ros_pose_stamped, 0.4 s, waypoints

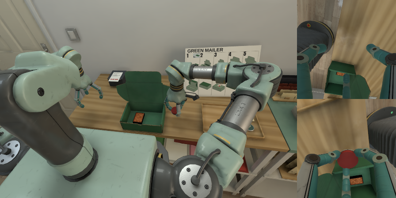R 466 -160 912, 1 -1 -100, -71 71 -1, 38, tips 0 -24 145, 25 14 147, -26 14 146. L 439 293 990, 0 0 -100, 70 71 0, 100, tips 0 58 147, 50 -29 146, -50 -29 146. Base. Camera -69 -185 1506, 70 21 -69, 19 -98 -11
right_pose: {position: {x: 0.4660, y: -0.1603, z: 0.9120}, orientation: {x: -0.382, y: 0.924, z: -0.005, w: 0.002}}
right_gripper: {position: 0.0384}
right_thumb: {thumb_x: 0.0000, thumb_y: -0.0239, thumb_z: 0.1452}
right_index: {index_x: 0.0251, index_y: 0.0135, index_z: 0.1466}
right_middle: {middle_x: -0.0257, middle_y: 0.0138, middle_z: 0.1464}
left_pose: {position: {x: 0.4386, y: 0.2933, z: 0.9898}, orientation: {x: -0.379, y: -0.925, z: 0.000, w: 0.001}}
left_gripper: {position: 0.1002}
left_thumb: {thumb_x: 0.0000, thumb_y: 0.0583, thumb_z: 0.1469}
left_index: {index_x: 0.0505, index_y: -0.0291, index_z: 0.1465}
left_middle: {middle_x: -0.0499, middle_y: -0.0291, middle_z: 0.1462}
base: {forward: 0.0000, left: 0.0000, turn_left: 0.000}

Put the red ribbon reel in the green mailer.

right_pose: {position: {x: 0.4660, y: -0.0460, z: 0.8923}, orientation: {x: -0.499, y: 0.867, z: -0.002, w: 0.002}}
right_gripper: {position: 0.0235}
right_thumb: {thumb_x: 0.0000, thumb_y: -0.0113, thumb_z: 0.1399}
right_index: {index_x: 0.0024, index_y: 0.0040, index_z: 0.1365}
right_middle: {middle_x: -0.0031, middle_y: 0.0055, middle_z: 0.1364}
left_pose: {position: {x: 0.4384, y: 0.2940, z: 0.9900}, orientation: {x: -0.379, y: -0.925, z: 0.000, w: 0.001}}
left_gripper: {position: 0.1005}
left_thumb: {thumb_x: 0.0000, thumb_y: 0.0585, thumb_z: 0.1461}
left_index: {index_x: 0.0506, index_y: -0.0291, index_z: 0.1461}
left_middle: {middle_x: -0.0503, middle_y: -0.0291, middle_z: 0.1462}
base: {forward: -0.0001, left: 0.0000, turn_left: 0.000}
